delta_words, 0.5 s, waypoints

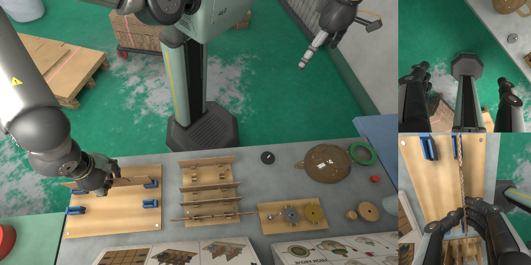R -265 562 160, -2 100 9, -10 -10 99, 0, tips 0 -8 144, 23 7 147, 0 7 147, -23 7 146. L 344 404 500, 0 100 0, -71 0 -70, 126, tips 0 76 145, 23 -74 147, 0 -74 147, -23 -74 147. Base. Camera 673, -1 87 49, 100 1 0

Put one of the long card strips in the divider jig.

R down 7 open 1t500517490i500489495m500490496r500490496 L right 0 tipaway 0 B500499500
